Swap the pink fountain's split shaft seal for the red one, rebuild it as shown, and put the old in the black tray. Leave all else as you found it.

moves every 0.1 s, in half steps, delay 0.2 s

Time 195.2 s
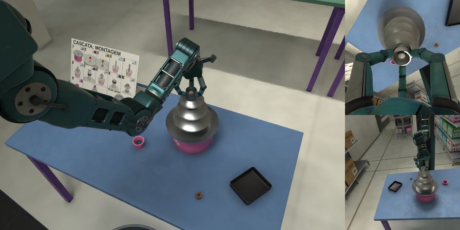C549 R506685439500600498497498400046t500467651i526515652m474515652e463645375

R502500501499386502500
R499498502499386502500t500500501m500500501
R499498502499392502500t500505500i495497500m505497500
R499498502500398500500t500510500i491495501m510494500
R500498500500416500500t500512500i491495501m506496500
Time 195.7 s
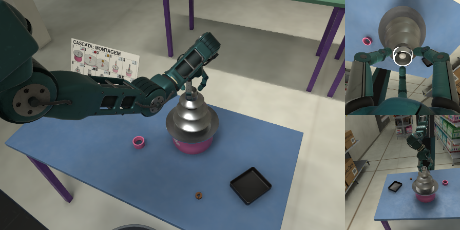C549 R506686439501600499585499447056t500464653i532518652m469518653e475631383

R498498499499454502500t500506500i496498500m505497500
Rt500502499i496498498m504498498
R498500499t500511495i483490492m517490492
Rt500518492i475486487m524486487
R500500500500514500500t500520491i472484485m526485485
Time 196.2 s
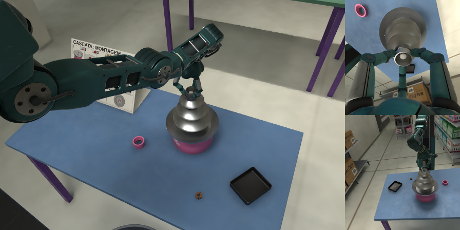C549 R506685439500600500600500503041t500473653i526515653m476514653e480617392

R500498500501552498500t500522489i469482482m529483482
R501498498501584498500t500519491i472484485m526485485
R501498498500602500500
R501498498502610501500t500522489i469483482m529484482
R501498496502612499500t500525487i466481479m532482479
